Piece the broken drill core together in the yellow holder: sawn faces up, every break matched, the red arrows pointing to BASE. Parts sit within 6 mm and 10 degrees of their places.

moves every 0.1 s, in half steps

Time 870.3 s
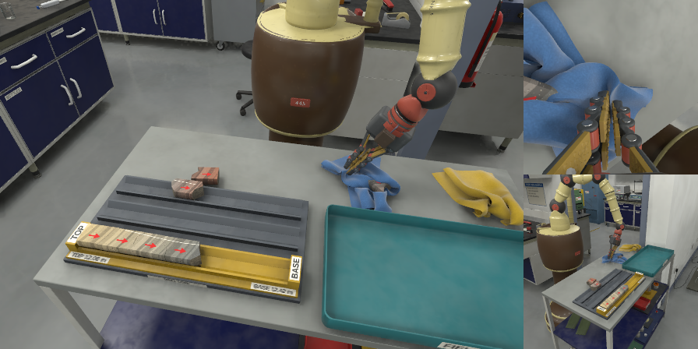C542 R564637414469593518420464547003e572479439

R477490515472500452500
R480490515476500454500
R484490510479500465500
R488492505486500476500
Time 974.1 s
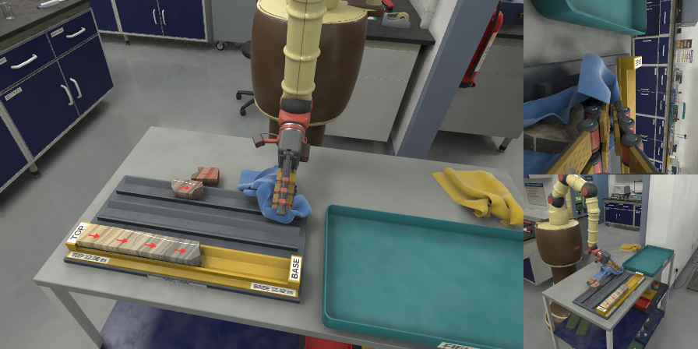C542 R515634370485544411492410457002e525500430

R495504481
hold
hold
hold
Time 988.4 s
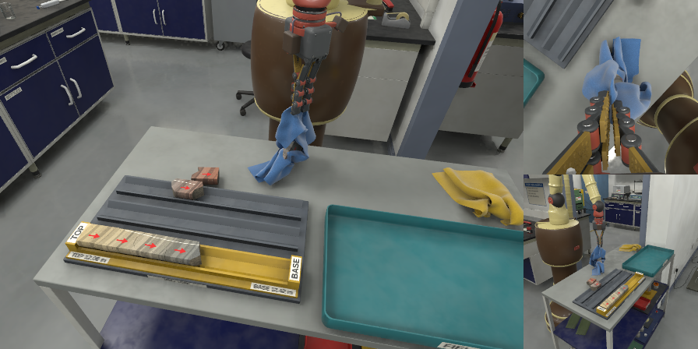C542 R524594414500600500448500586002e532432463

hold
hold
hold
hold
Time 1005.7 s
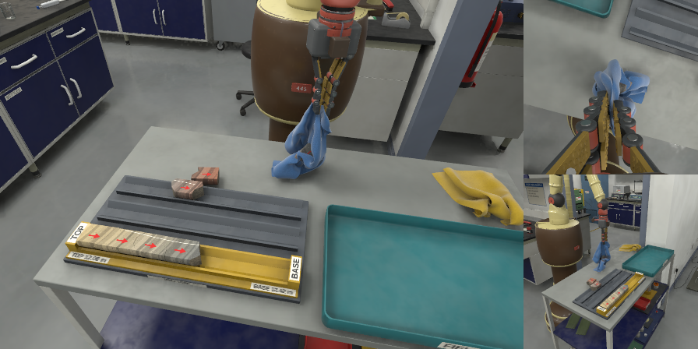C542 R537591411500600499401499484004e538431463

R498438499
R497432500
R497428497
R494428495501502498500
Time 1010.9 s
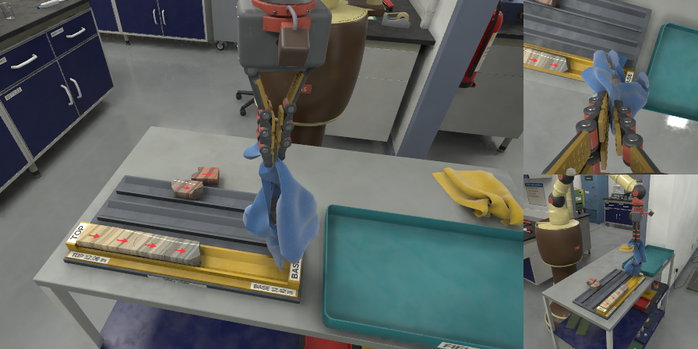C542 R506567339500600500599500511004e524452433

hold
hold
hold
hold
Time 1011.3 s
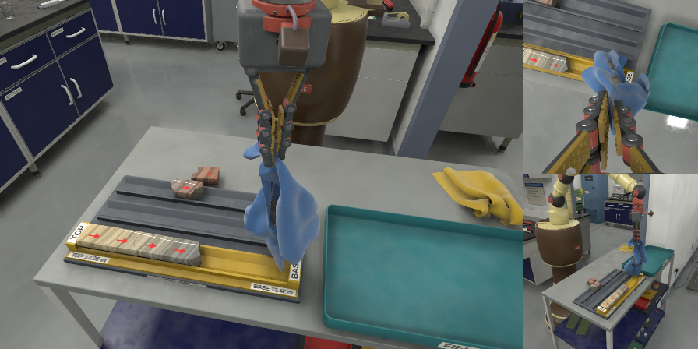C542 R506567339500600500599500511004e524452433

hold
hold
R499500523
R501506542
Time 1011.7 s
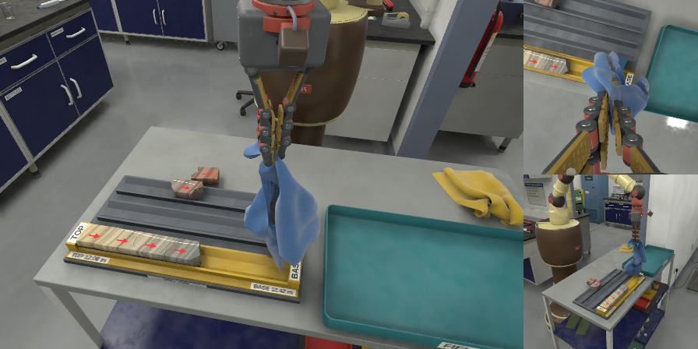C542 R506568341500600500599500511004e524451434

R505510561
R507510568
R506514572
R504516573
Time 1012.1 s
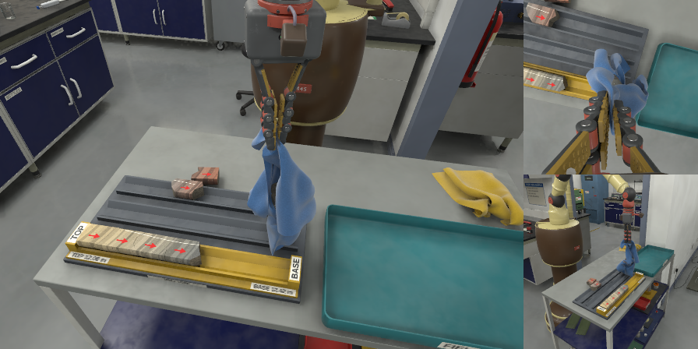C542 R508572355500600499599500511004e525444441

R504516571
R506518565
R508528548
R507542529
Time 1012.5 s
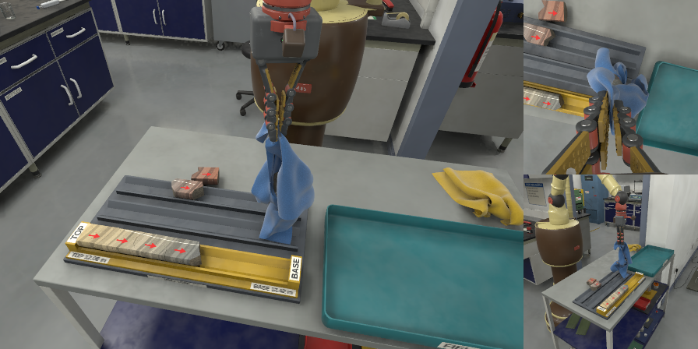C542 R509578366500600500599500511004e526440447

R507550511
R506552502
R507550501
R508548499500500500500
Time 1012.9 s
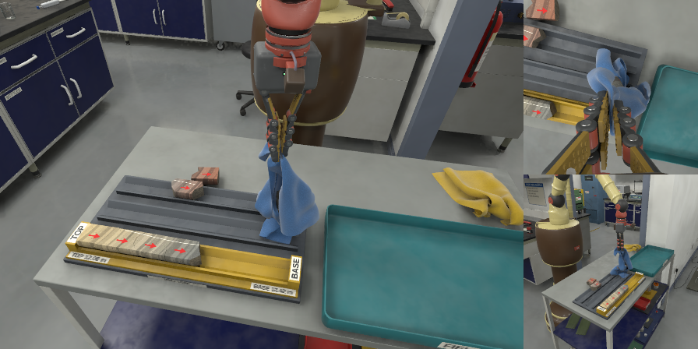C542 R511589366500600500599500511004e525446442

R511542493
R511534483
R513520475
R515510469
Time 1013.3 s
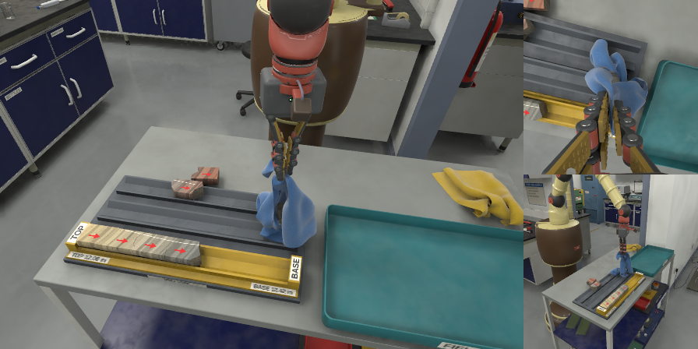C542 R513596362500600501599500511004e526452436

R515502466
R514500467
R514500467
R515500469
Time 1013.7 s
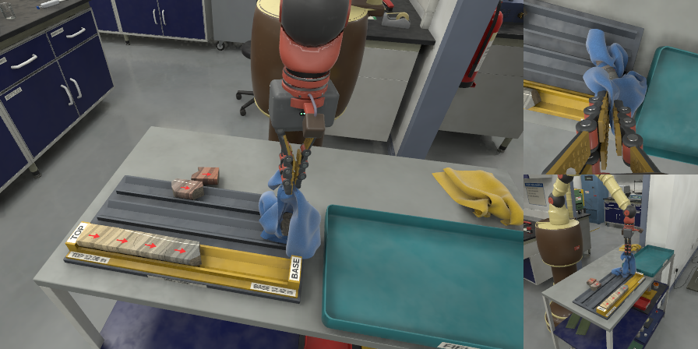C542 R517598354500600501599500511004e528456432

R514500467
R511500468
R508498468
R505496468
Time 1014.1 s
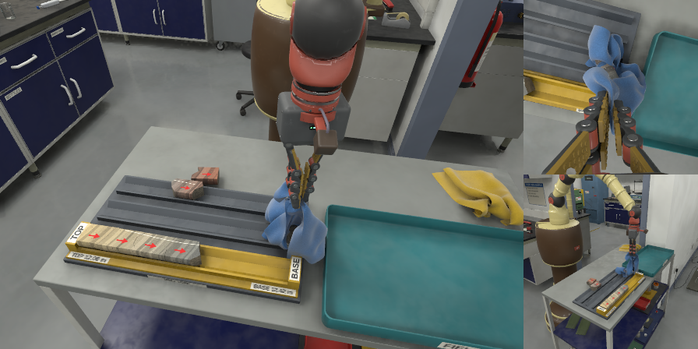C542 R519598347500600501599500511004e529460428

R502496466
R499496466
R499496466
R500496472
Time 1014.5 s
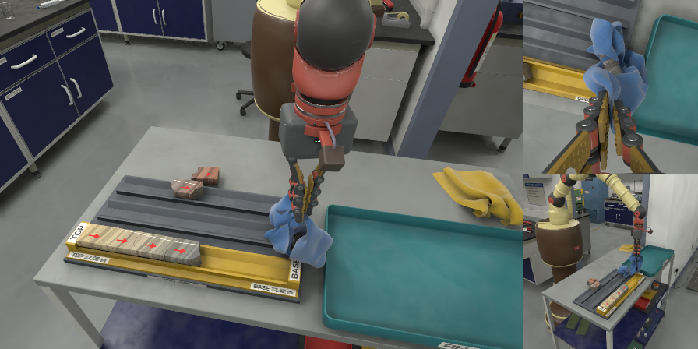C542 R520598339500600501599500511004e529465424

R500496484
R499494494
hold
hold
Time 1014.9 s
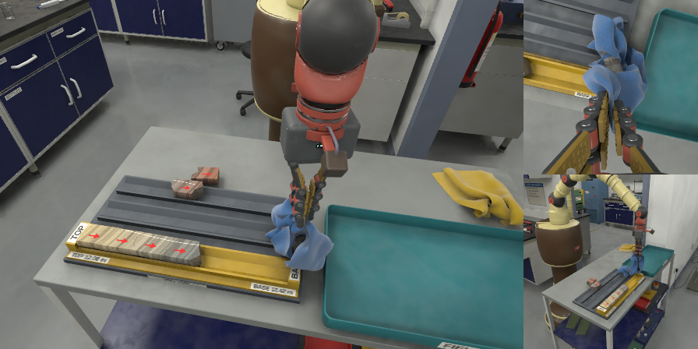C542 R520598338500600500599500511004e530467423

hold
hold
hold
hold
hold
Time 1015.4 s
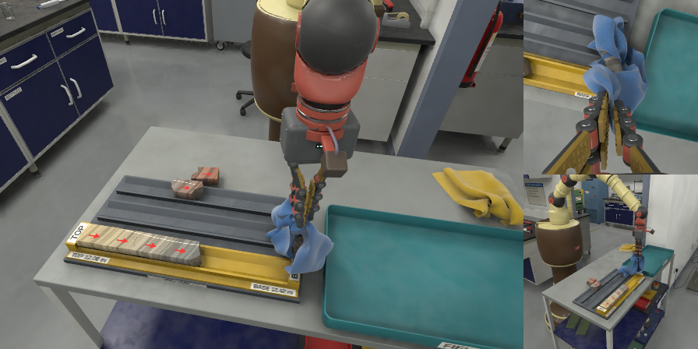C542 R520598338500600501599500511004e530467423

hold
R505494488
R512494473
R519494464500498500500
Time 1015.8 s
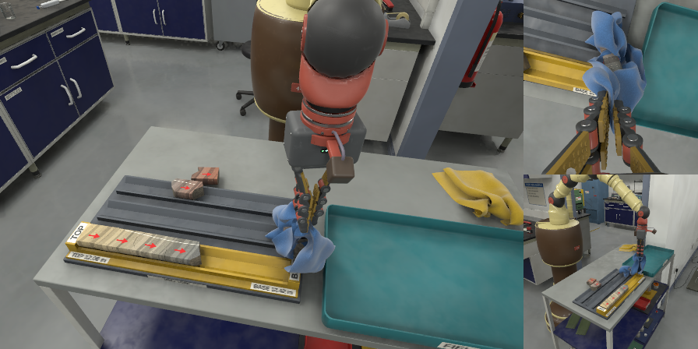C542 R522598334500600501599500511004e530469422

R520494462498496499500
R519492461
R509492464497498500500
R491494467497498500500
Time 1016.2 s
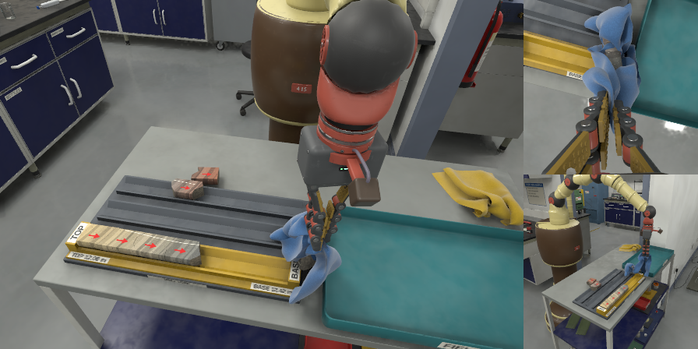C542 R525598325500600500599500514004e532475418

R473494476
R459498487
R454498493
R455500502
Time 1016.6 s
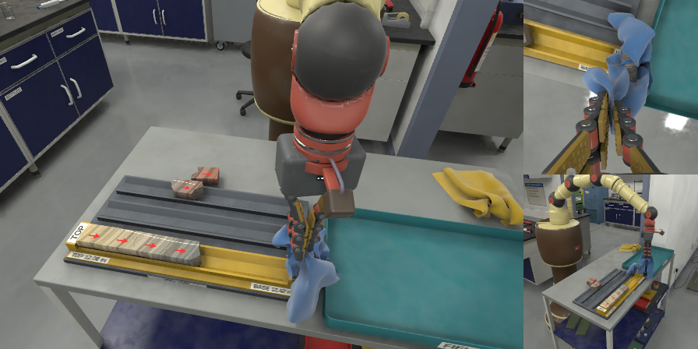C542 R517598322500600500599500514004e529479416

R460500508500502500500
R463500516500504500500
R467502522500506500500
R470502527499506502500
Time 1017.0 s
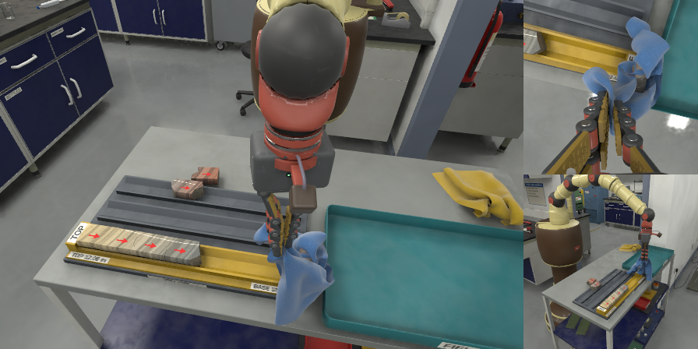C542 R509599325500600500599500511004e524478417

R475502531500506500500
R477502531500506500500
R477502531502508501500
R477502531502508501500
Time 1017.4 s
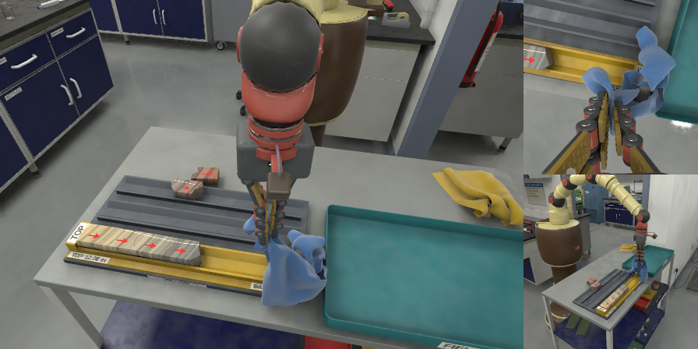C542 R505600331500600500600500506004e522475419

R477502531500506500500
R479504529500506500500
R481504526500506500500
hold
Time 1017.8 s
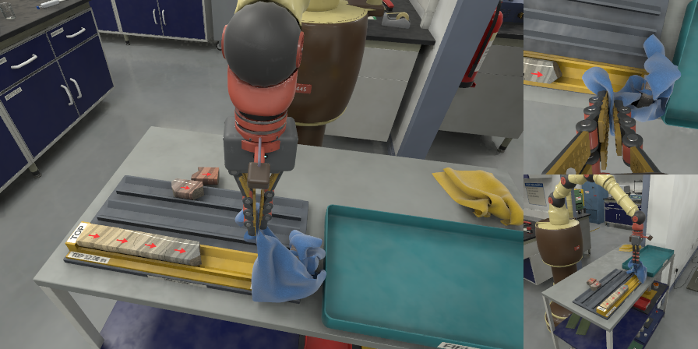C542 R501602336500600500600500502004e520472422

R495498506
hold
hold
hold
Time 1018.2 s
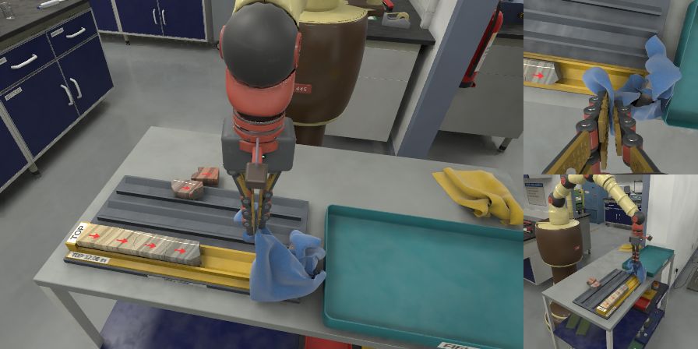C542 R501602336500600500600500502004e519472422

hold
R501494506
hold
hold
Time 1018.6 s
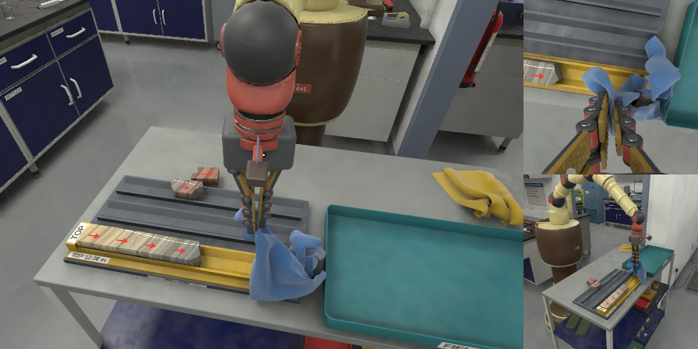C542 R501601337500600500600500502004e519472422

R500496503
hold
hold
R491496505500502500500
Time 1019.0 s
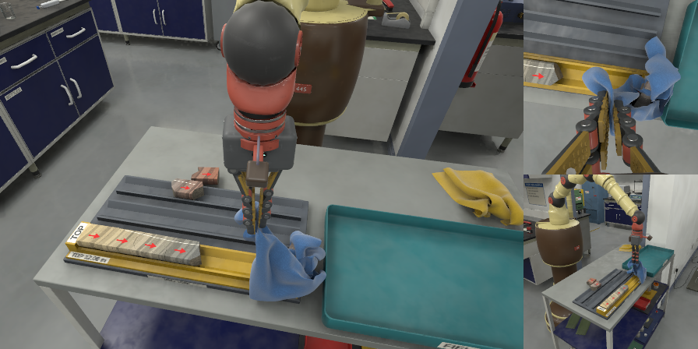C542 R501601336500600500600500502004e519472422

R481496508
R475498508500504500500
R475498508
R475496508500504500500
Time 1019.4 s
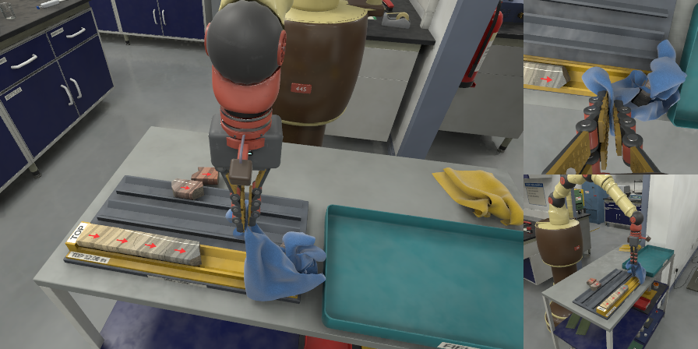C542 R497602337500600501600500500004e517472422

R475496508
R475496508500504500500
R476496511
R476496511500504500500
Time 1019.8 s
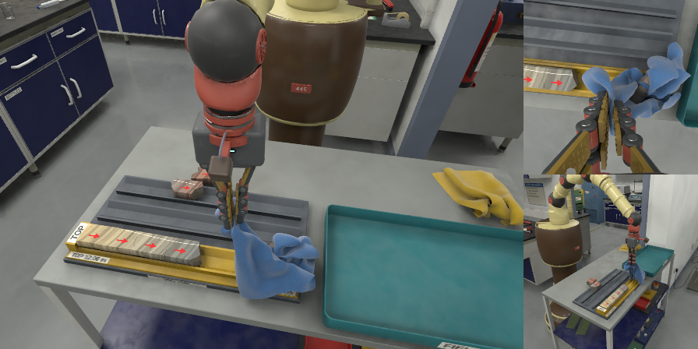C542 R491602339500600501600500497004e514472423

R477494509
R478494508500504500500
R481494508
R488496505
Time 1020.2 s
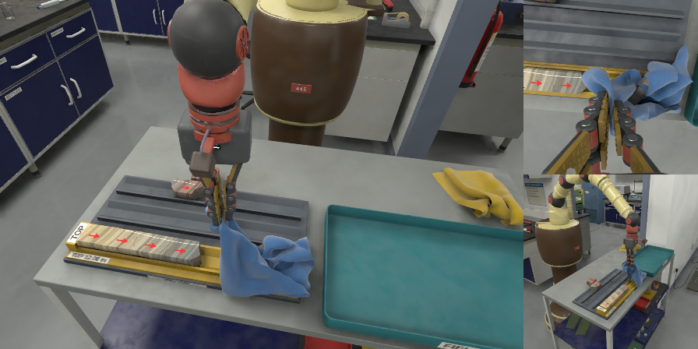C542 R486601340500600501600500495004e512472424

hold
R500496503
hold
hold
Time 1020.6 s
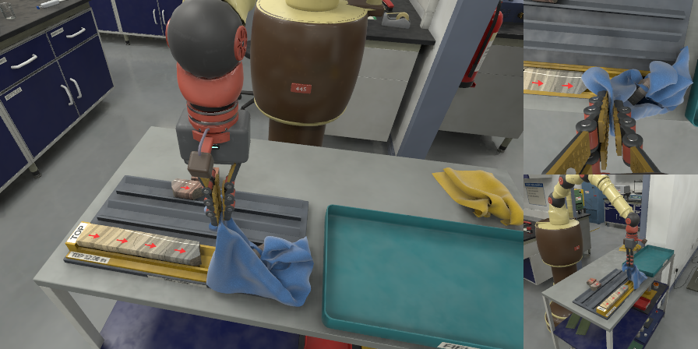C542 R486601340500600501600500495004e512472424

hold
hold
hold
hold
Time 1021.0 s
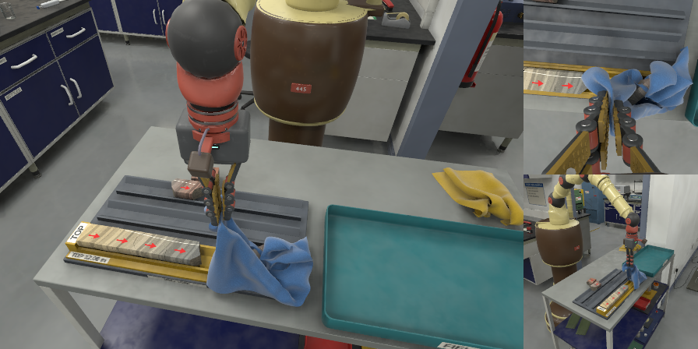C542 R486601340500600501600500495004e512472424

hold
R507486495
R514476489500498500500
R518470484499496502500
R520472482
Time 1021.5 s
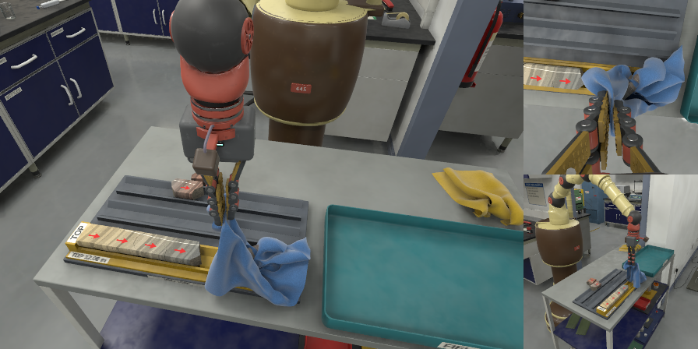C542 R488598338500600501600500497004e513471424

R519478480498498499500
R519486477
R513498475500498500500
R509504474
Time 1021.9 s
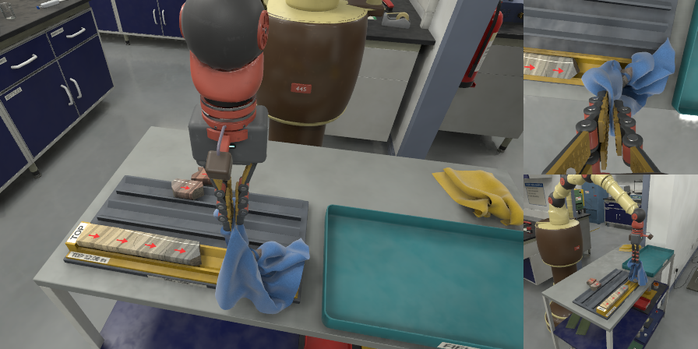C542 R492596333500600501600500498004e515473421

R504514483
R501518493
R499522502
R498520506
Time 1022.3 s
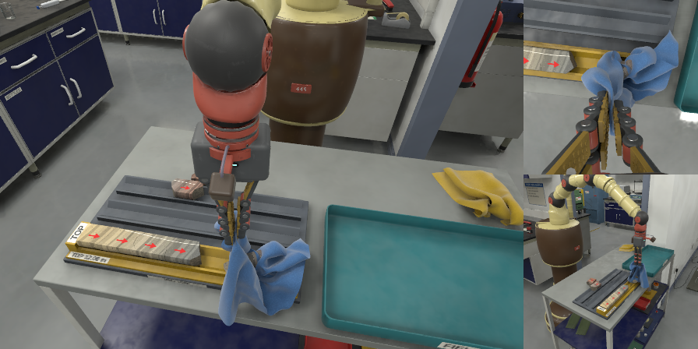C542 R493600330500600501600500499004e515478419

R494518513
R492512519
R489504522
R488498521
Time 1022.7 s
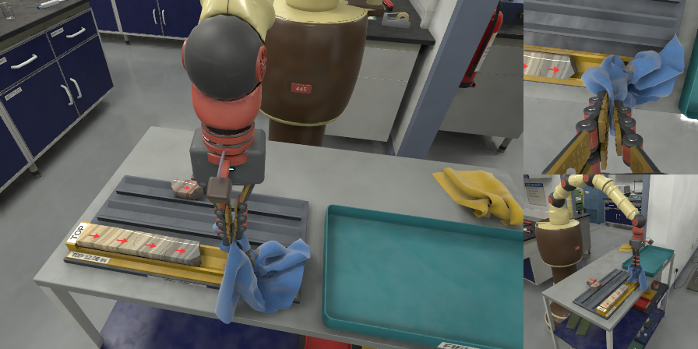C542 R491604333500600500600500499004e514478420

R488498524
R490500525
R491500524500502500500
R494496523500504500500
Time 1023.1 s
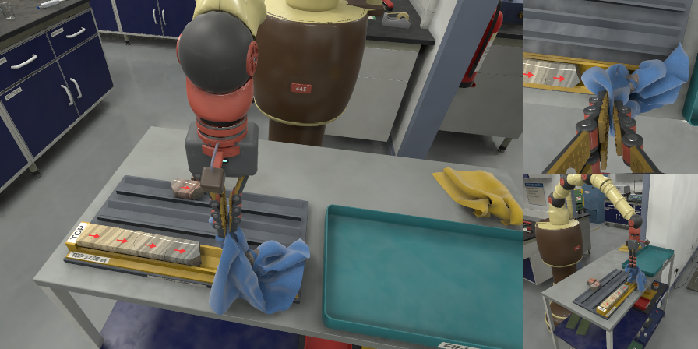C542 R489604337500600500600500498004e513475422

R497498526
R498500527500504500500
R498500524
R498500522
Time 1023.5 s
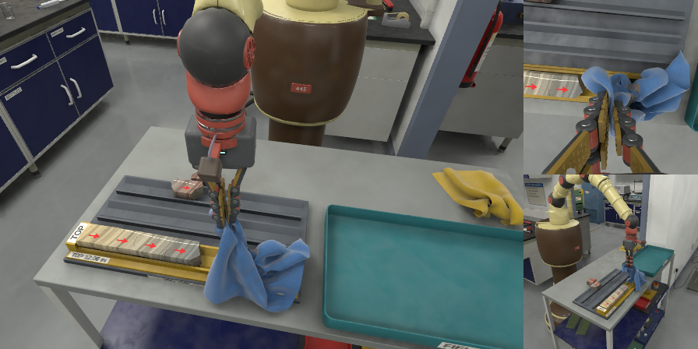C542 R488605342500600500600500496004e512472424

R499498514500502500500
R499496507
hold
hold
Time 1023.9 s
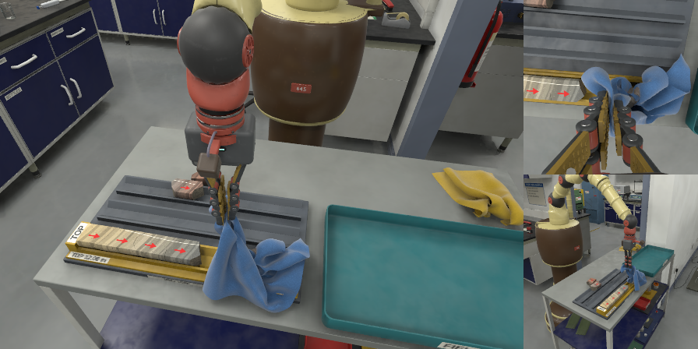C542 R488605343500600500600500495004e512471425

hold
hold
hold
R510508510500498500500
R519520518
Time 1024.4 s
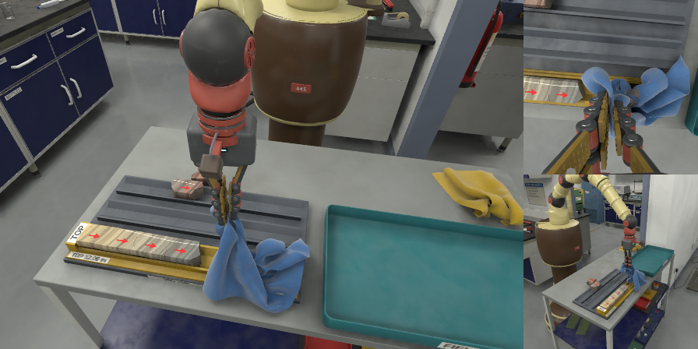C542 R489607345500600500600500496004e512471425

R524530525500498500500
R524528525500496500500
R523528522
R523530519500498500500
